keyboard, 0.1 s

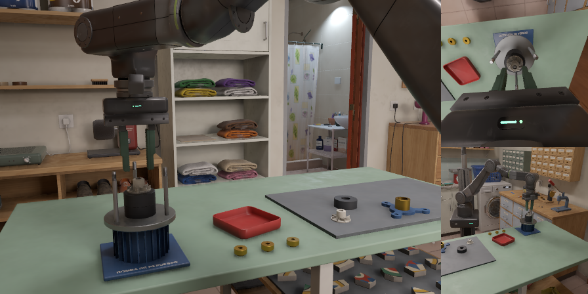R -154 134 671, 0 100 0, -94 0 -34, 32. Camera 318, 0 16 99, 100 1 0

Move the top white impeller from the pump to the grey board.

> f2 z3
